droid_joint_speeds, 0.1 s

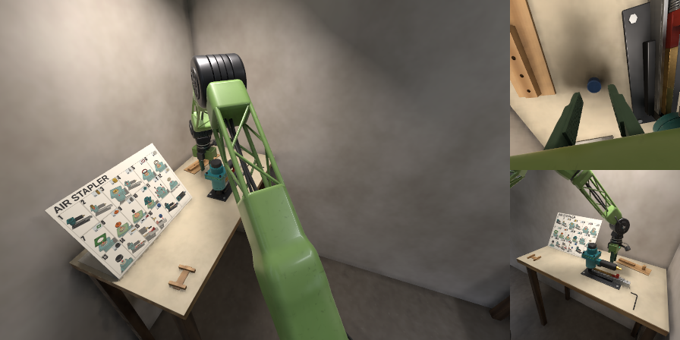R joints -1 49 84 0 47 -135, 978 20 46, 0 0 -100, -69 -72 0, 43. Torso joints 589. Base. Head -23 35. Camera 21 160 707, 75 -32 -57, -39 -92 0

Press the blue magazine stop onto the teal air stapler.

[0.00, 0.00, 0.00, 0.00, 0.00, 0.00, 0.58, 0.000, 0.000, 0.000, 0.00, 0.00, 0.00]
